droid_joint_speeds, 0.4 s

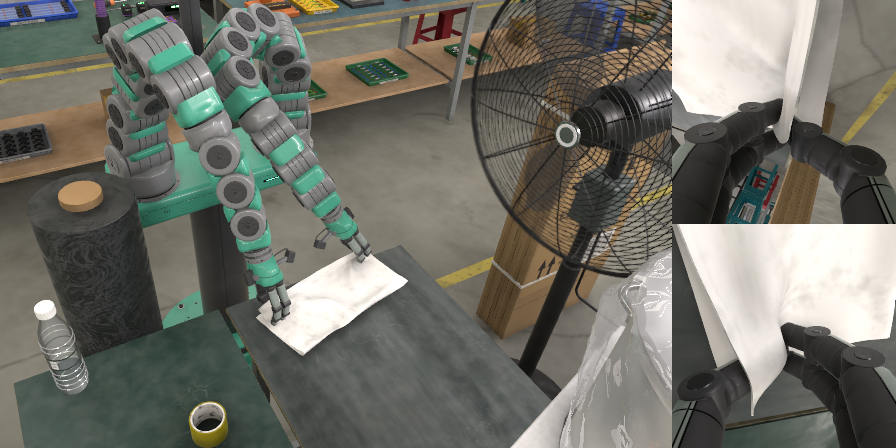R joints -13 9 8 31 114 -4 -124, 609 -119 27, 36 6 -93, 92 16 37, 0, tips 0 -6 146, 12 4 147, -12 3 148. L joints -14 9 -30 31 43 10 13, 539 163 27, 27 45 -85, -95 -2 -31, 0, tips 0 2 145, 12 -4 147, -12 -4 147. Camera 1355 -520 989, -62 46 -63, 55 83 6

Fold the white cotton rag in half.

[-0.04, 0.00, 0.08, -0.01, -0.10, -0.04, 0.00, 0.70, 0.000, -0.092, 0.017, 0.000, 0.083, 0.010, 0.000, 0.092, 0.011, 0.04, 0.00, -0.01, -0.01, -0.01, 0.01, 0.01, 0.55, 0.000, 0.119, 0.013, 0.000, -0.104, 0.011, 0.000, -0.102, 0.011]
